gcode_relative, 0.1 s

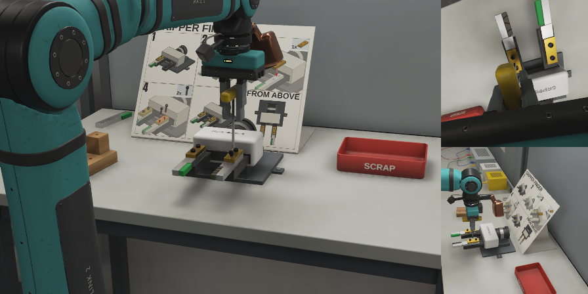R 547 -93 159, 0 0 -100, 15 99 0, 17. Base. Camera -666 -395 536, 91 25 -34, 26 -97 -2

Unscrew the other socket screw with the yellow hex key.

G91 G1 X1.5 Y-0.2 Z-0.4 A-0.3 B-0.2 C-11.8 S0.0
